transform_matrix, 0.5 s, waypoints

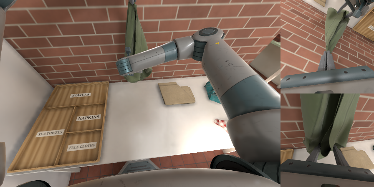R 719 -49 1131, 76 -25 -60, -32 -95 0, 52. L 737 -44 1487, 70 0 -71, -40 82 -40, 3. Base. Head -7 51. Camera 134 -9 1570, 63 -7 -78, -11 -99 0
right matrix: 0.572 -0.317 0.757 0.719 -0.190 -0.949 -0.253 -0.049 0.798 0.001 -0.602 1.131; gripper: 0.052
left matrix: -0.585 -0.402 0.705 0.737 -0.569 0.822 -0.003 -0.044 -0.578 -0.403 -0.710 1.487; gripper: 0.003
base: 0.000 0.000 0.000
head: -0.114 0.884

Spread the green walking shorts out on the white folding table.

right matrix: 0.571 -0.317 0.758 0.720 -0.190 -0.949 -0.253 -0.049 0.799 0.000 -0.602 1.131
left matrix: -0.583 -0.402 0.706 0.737 -0.570 0.822 -0.003 -0.044 -0.579 -0.404 -0.708 1.487
